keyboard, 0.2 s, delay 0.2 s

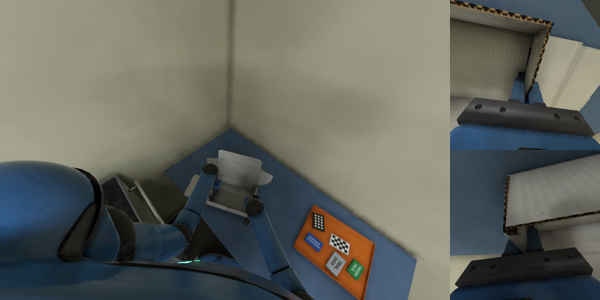R 160 858 342, 16 86 48, -95 0 32, 14. L -71 877 415, 0 100 0, -95 0 32, 9. Base. Camera 893, 0 77 64, 100 0 0

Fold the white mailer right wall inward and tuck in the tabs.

R> f8 x5 L> r29 w2 z21
